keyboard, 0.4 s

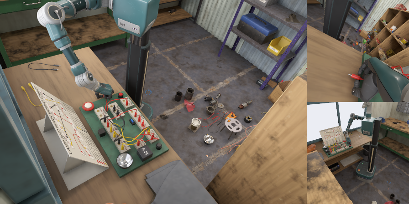R -149 1004 906, -2 100 5, 92 0 40, 9, tips 17 30 106, 18 64 108, 6 44 74, -10 41 66, -21 39 60. Base. Camera 1791, 10 74 67, 99 -14 0

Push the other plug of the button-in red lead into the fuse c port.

> f4
